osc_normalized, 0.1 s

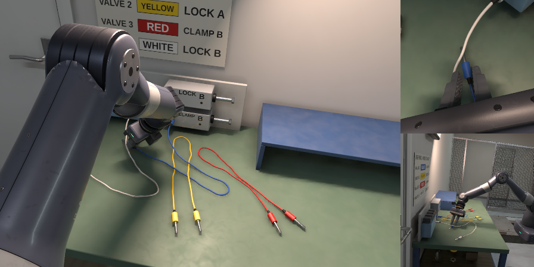R 706 90 25, 27 53 -81, 89 -45 1, 19. Base. Camera 33 -210 555, 82 13 -56, 19 -98 6

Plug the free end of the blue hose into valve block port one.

[0.006, 0.008, -0.013, 0.000, 0.000, 0.000, 0.65, 0.000, 0.000, 0.000]
